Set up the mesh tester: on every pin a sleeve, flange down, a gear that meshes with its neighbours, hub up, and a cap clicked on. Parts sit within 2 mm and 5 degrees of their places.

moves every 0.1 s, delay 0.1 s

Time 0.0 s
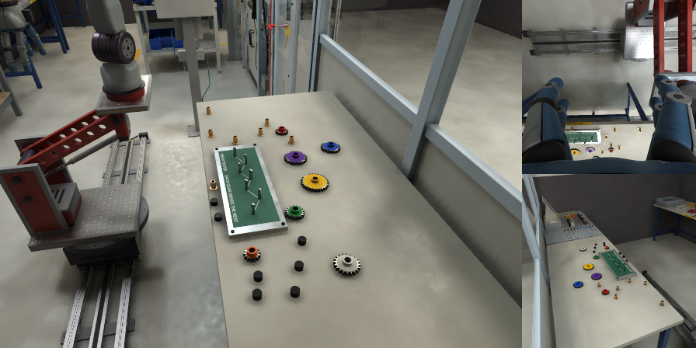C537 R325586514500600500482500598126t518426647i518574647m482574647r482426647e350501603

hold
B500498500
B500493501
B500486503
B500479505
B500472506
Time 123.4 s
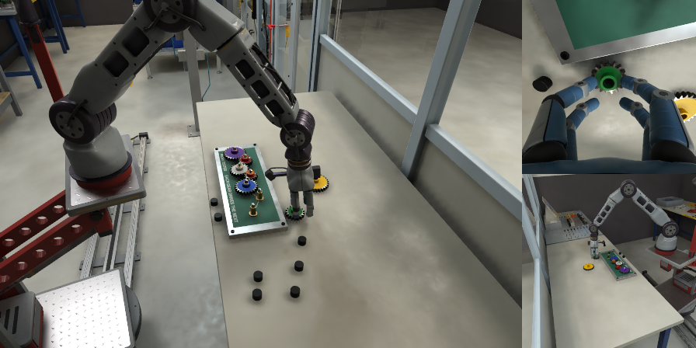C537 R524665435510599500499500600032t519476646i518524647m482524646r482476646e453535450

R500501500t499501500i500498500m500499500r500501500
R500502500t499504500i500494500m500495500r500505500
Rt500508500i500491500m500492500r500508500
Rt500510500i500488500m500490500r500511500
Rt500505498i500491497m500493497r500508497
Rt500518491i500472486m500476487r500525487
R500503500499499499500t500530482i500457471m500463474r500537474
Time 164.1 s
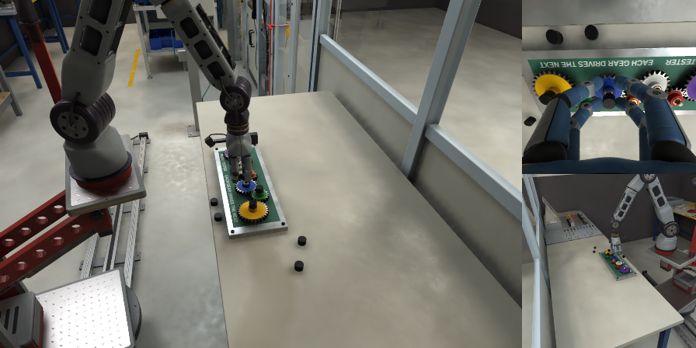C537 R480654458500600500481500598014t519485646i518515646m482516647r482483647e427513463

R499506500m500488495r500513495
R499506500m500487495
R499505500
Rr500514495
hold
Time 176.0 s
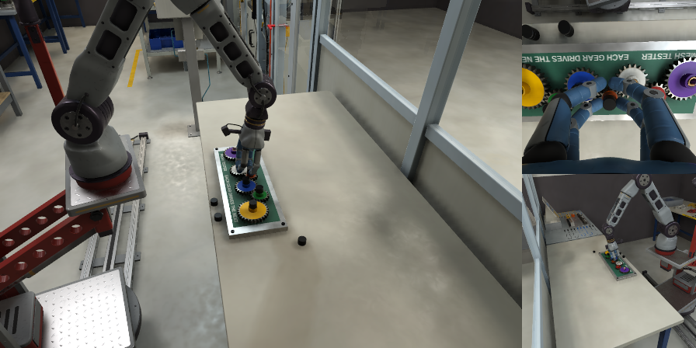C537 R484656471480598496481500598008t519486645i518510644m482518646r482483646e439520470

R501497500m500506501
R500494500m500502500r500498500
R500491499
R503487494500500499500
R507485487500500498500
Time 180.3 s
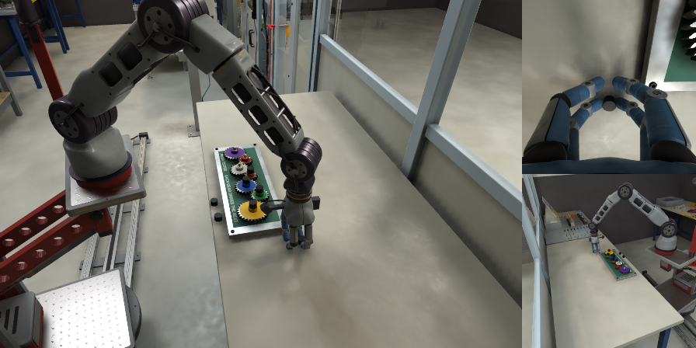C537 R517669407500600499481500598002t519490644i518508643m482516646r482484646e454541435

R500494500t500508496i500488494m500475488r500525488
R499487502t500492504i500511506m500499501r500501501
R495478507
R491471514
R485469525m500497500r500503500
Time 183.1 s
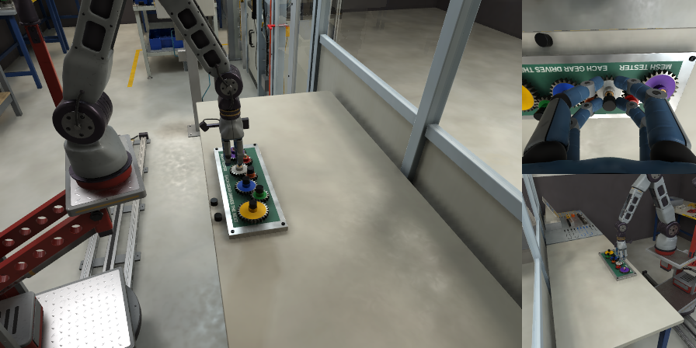C537 R474653479500600500481500598014t519485647i518515646m482517647r482483647e423511473

R499506500
R499507500
R499506500m500488496r500512496
R499505501
hold
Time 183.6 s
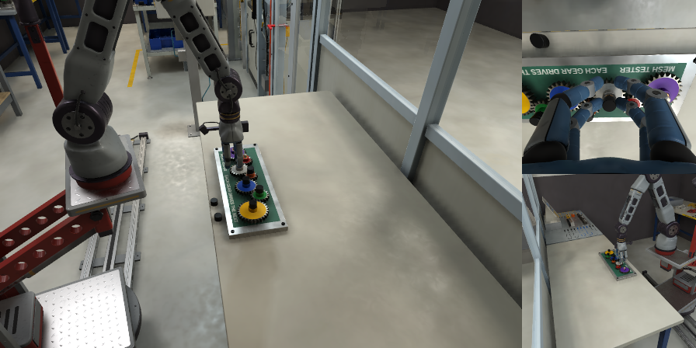C537 R474656479500600500481500598014t519485647i518515646m482516647r482484647e425513473

Rm500488496
Rm500488496r500513496
hold
R500501500t500502500i500499500m500493498r500508497
Rt500502499i500497499m500494498r500507498
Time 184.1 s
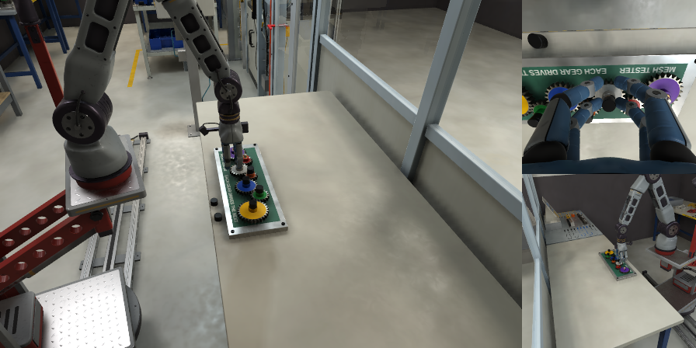C537 R474657479500600500482500598014t519485647i518515646m482516647r482483647e426513473

R500502500t500510496i500486494m500484494r500517493
R500504500t500517492i500476488m500473487r500528487
R500506500t500518490i500474485m500468482r500533482
R499507500t500512493i500481490m500469484r500532484
R499508500t500511495i500484492m500471486r500530486
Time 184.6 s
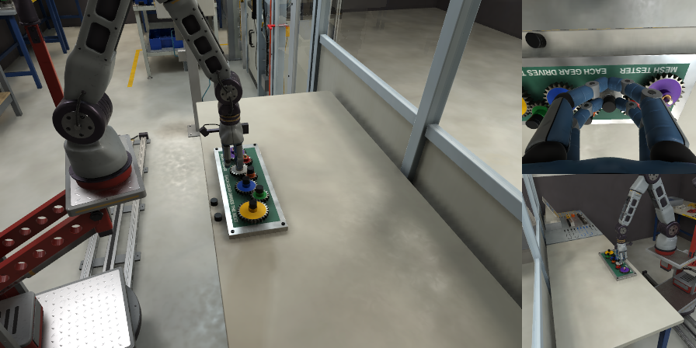C537 R474658479500600500481500598000t519494643i518504642m482515646r482484646e427513473

Rm500472487r500529486
Ri500484491m500472486
Rt500510495i500485492m500473487r500528487
Rt500509495i500487493m500475488r500527488
Rt500508495i500488493m500476489r500525489
R500504499t500503498i500495497m500483493r500518493
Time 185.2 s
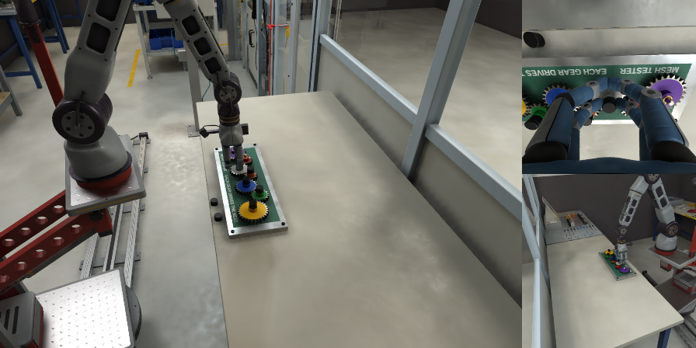C537 R474659479501600500481500598000t519494644i518504642m482515646r482484646e427514473

R500502499t500492501i500508502m500496498r500504498
R500501500t500485503i500517504m500506501r500494501
R500500500t500486503i500518504m500507501r500492501
R500499500t500491502m500507501r500492501
R500497500i500506501m500504500r500496500
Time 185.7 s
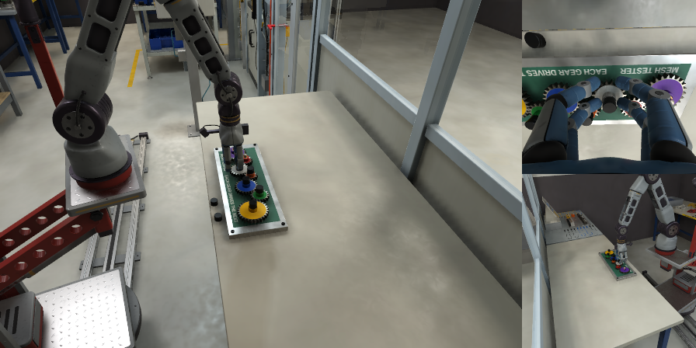C537 R474658479500600500481500598024t519479646i518519646m482521647r482479646e427514473

R500494500m500501500r500499500
R499491499
R498486494r500501500
R496483487
R492486471
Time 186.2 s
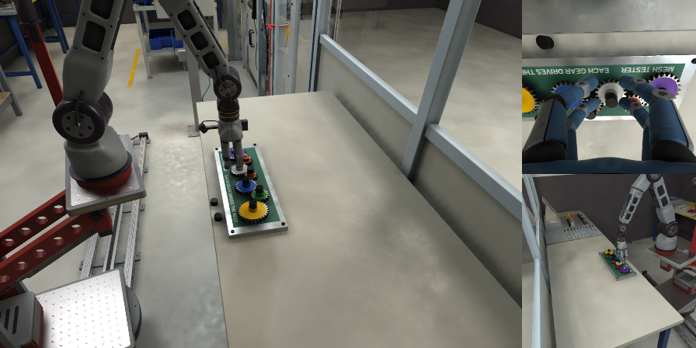C537 R473653477500600500481500598029t519477647i518523646m482523647r482477646e423512472

R489493457
R488497450
R488500450
R488500450
R488501451
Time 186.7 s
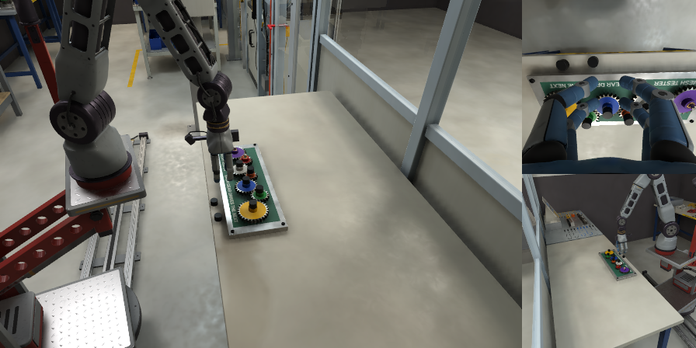C537 R467650454500600501481499598029t519477647i518523646m482523647r482477646e416509462

R488506452
R489512454
R492518464
R495521477
R497518489
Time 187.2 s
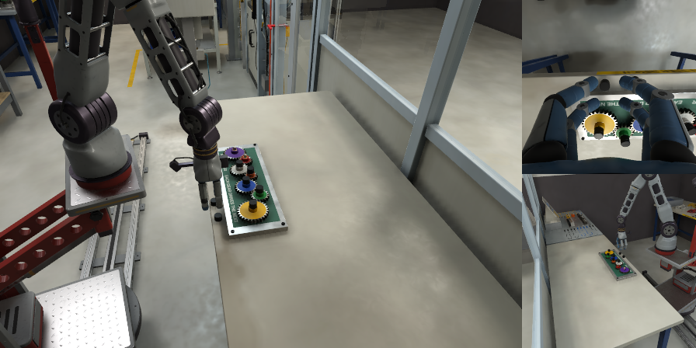C537 R462656432500600501481499598029t519477647i518523646m482523647r482477646e418510451

R498511495
R500506499
hold
hold
hold
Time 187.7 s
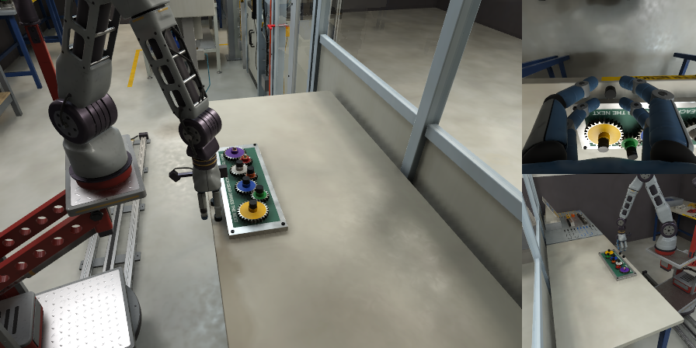C537 R461660430500600500481500598029t519477647i518523646m482523647r482477646e422513447

R499505500
R499511500
R499515501
R500515501
R500512501
R501507501
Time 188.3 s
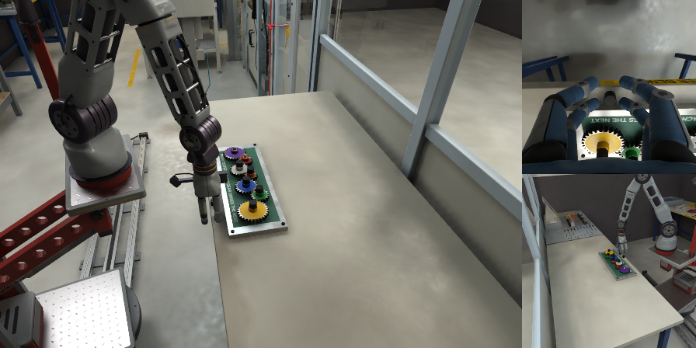C537 R461666430500600500481500598029t519477647i518523646m482523647r482477646e427516445

R500503501
R500501500
hold
hold
R500501500t500504500i500497500m500497500r500503500
Rt500505500i500495500m500495500r500505500
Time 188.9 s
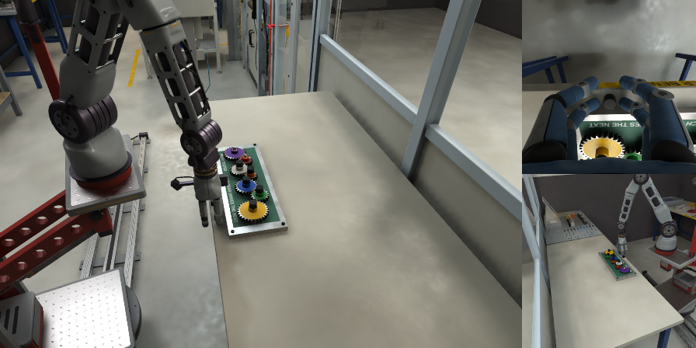C537 R461668430500600500481500598029t519477647i518523646m482523647r482477646e429517444

R500501500t500505500m500495500
Rt500505500i500495500m500495500r500505500
Rt500503499i500496499m500496499r500504499
Rt500510496i500485494m500485494r500515494
Rt500517492i500476488m500475488r500525488
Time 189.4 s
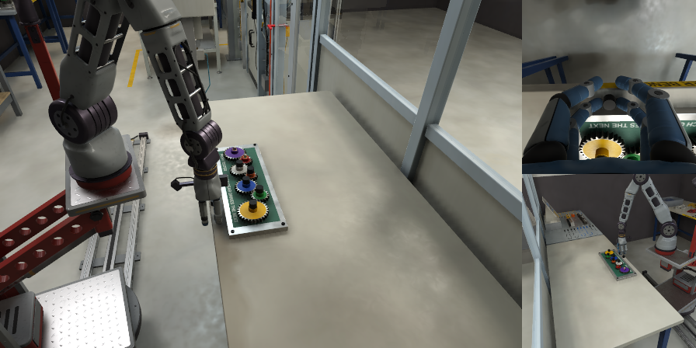C537 R461668430500600500481500598016t519485647i518517646m482518647r482482647e429517444

R501499500m500475488r500525488
R501495499t500507496i500490495m500478490r500522490
R500489500t500492504i500511506m500499501r500501501
R499478503
R500469509500501500500m500498501r500502501
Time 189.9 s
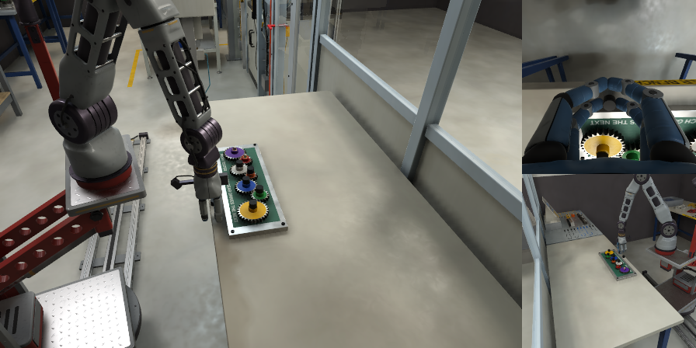C537 R461666430500600500481500598000t519492643i518505642m482517646r482484646e427516445

R505465520500503500500m500496500
R510467532500503501500r500504500
R512476542500503501500m500495499
R513487548501503500500m500495499r500505499
R514496552501503500500
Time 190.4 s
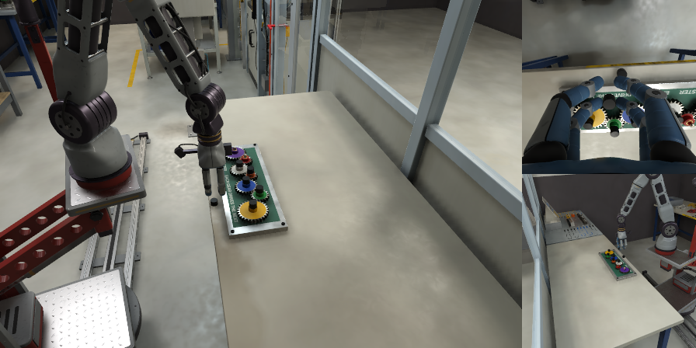C537 R464651441500600499485501599013t519486647i518515647m482517648r482482648e414508457

R514499554501503500500m500494498r500506498
R514501553501504500500
R515501551501504500500
R516504551501503500500m500493498r500507497
R515505551501503500500m500493497
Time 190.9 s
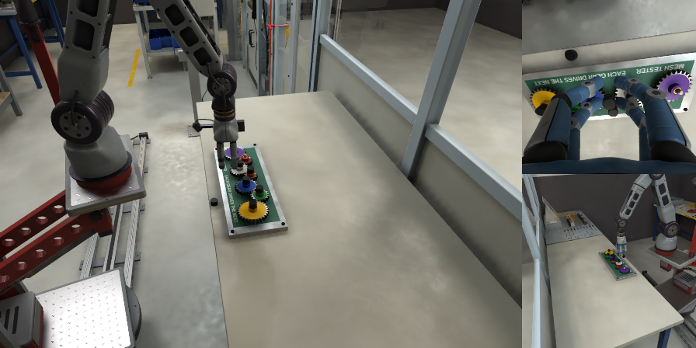C537 R472649471500600499492501600013t519486647i518515647m482517648r482483648e418509469

R512508545501503500500r500508497
R510509536501503500500r500508497
R507509522501503500500m500492497
R504507511r500509497
R501504504500501499500
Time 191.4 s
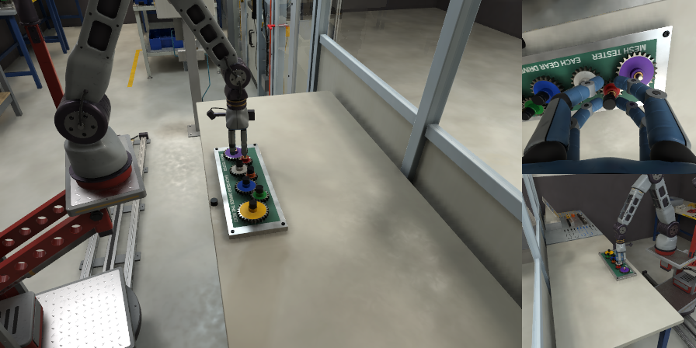C537 R479653492499600500498500600013t519486647i518515647m482517647r482483647e425513479

Rm500491497
hold
Rr500510496
Rm500490496
hold
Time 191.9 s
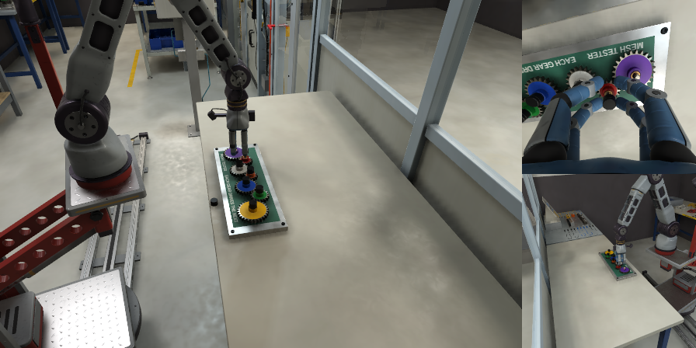C537 R479653493500600500498500600013t519486647i518515647m482517647r482483647e426514479

R500501499r500510496
R499502499m500489496
R499505499r500511496
R500506499
R500506499m500488496
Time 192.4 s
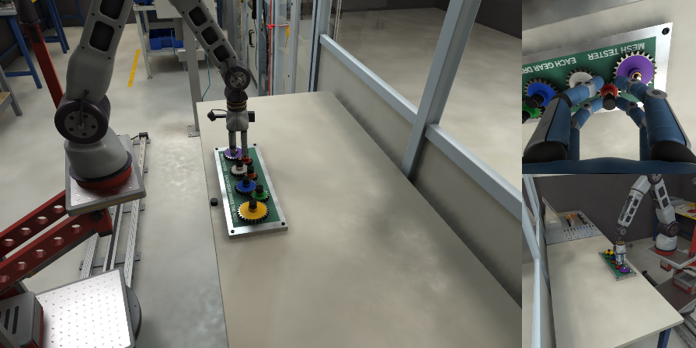C537 R479655492500600500498500600013t519486647i518515647m482517647r482483647e427514479

R500504500r500512496
R500503500
Rm500487496
hold
Rr500512496
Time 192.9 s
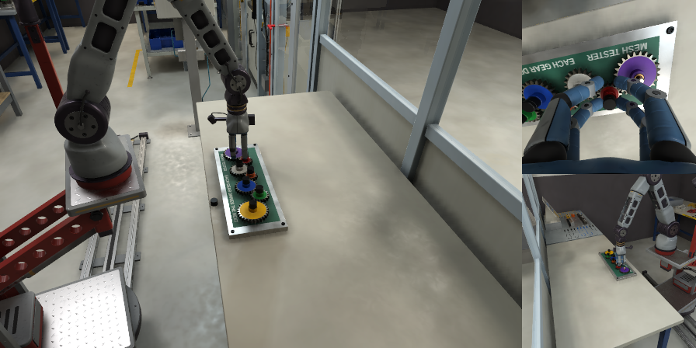C537 R479657492500600500498500600013t519486647i518515647m482517647r482484647e428515480

Rt500502500i500498500m500493498r500506498
Rt500503499i500496499
R500501500t500510496i500486494m500484494r500515494
R500503501t500516492i500477488m500474487r500525488
R500506501t500515492i500477487m500470485r500528486
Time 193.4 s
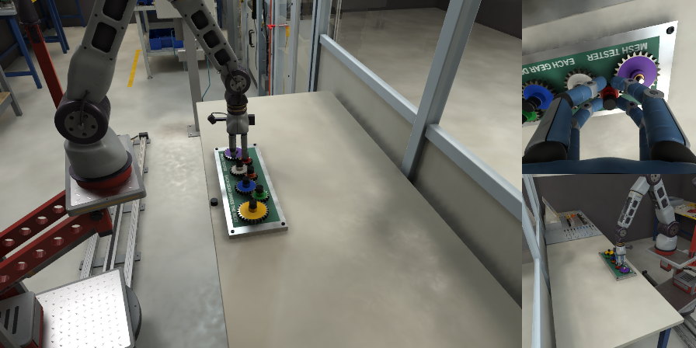C537 R479657492500600500498500600000t519492644i518507644m482517647r482484646e428515480

R500506500t500510495i500484492m500473487r500527488
R500506500i500486493m500474488r500526488
R500506500i500486493
R500505500500500501500
Rm500475489r500525489
hold
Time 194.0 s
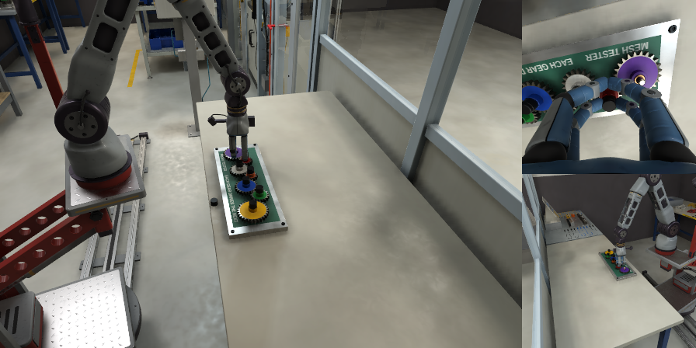C537 R479658492501600500498500600000t519494644i518504643m482515646r482484646e429515480

Rt500509495i500487493
R500503500t500503498i500494497m500482493r500518493
R500501500t500492501i500508501m500496498r500504498
R500500500t500485503i500517504m500506501r500494501
R499499500t500486503i500518504m500508501r500493501
Rm500508501r500493501
R500498500m500504500r500496500
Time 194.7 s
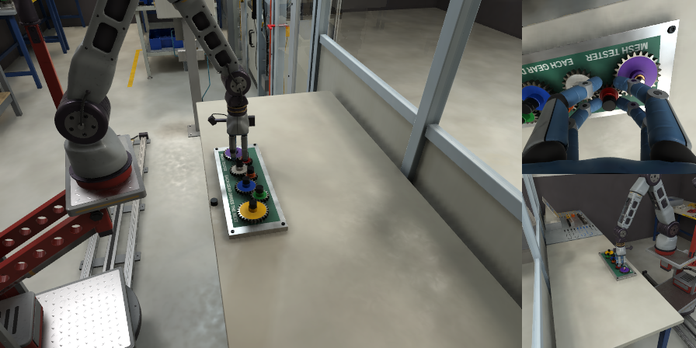C537 R479658492500600500498500600020t519481646i518517646m482520646r482480646e429515480

R501495499m500501500r500499500
R500491498t500499500
R497486493r500501500
R493483486500498501500
R486487473500497502500
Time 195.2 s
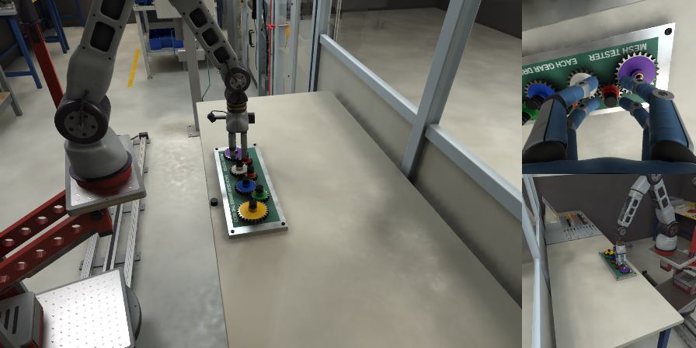C537 R478654491500600500498500600029t519477647i518523646m482523647r482477647e426513479

R481495461500497502500
R477499455500496503500
R477501454499496503500
R477501453499496502500
R478502453499496502500
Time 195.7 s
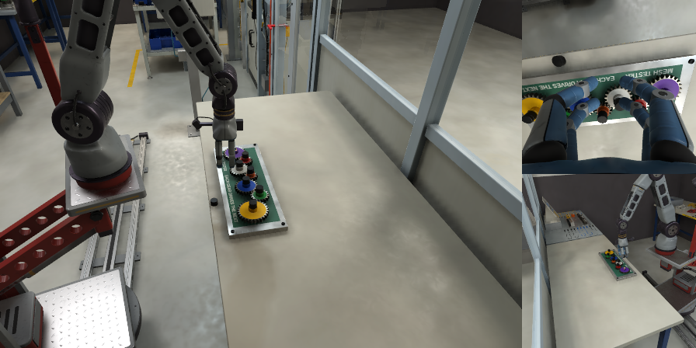C537 R468651472496600500492500600030t519477647i518523646m482523647r482477647e418509469

R480507454499496503500
R483514458499496503500
R487520468499496503500
R493522479499496502500
R498518489499497502500
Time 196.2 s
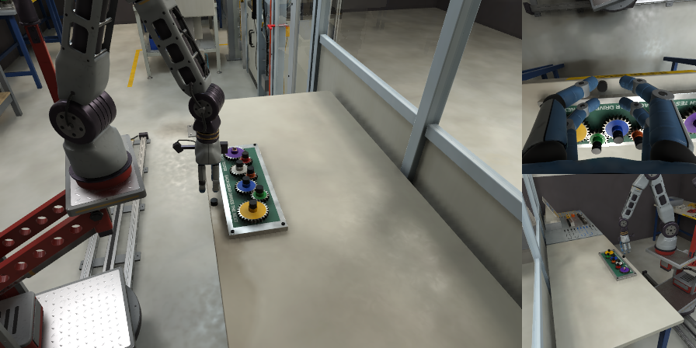C537 R458656449492600500485499599030t519477647i518523646m482523647r482477647e419510458

R499510496499498501500
R500504500
R500501500
hold
hold
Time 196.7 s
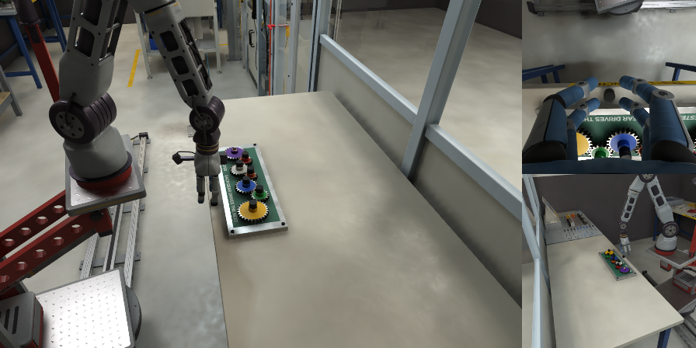C537 R457661446490599498481500598030t519477647i518523646m482523647r482477647e425513456

R500505500
R500510499
R499512499
R499512500
R500510501
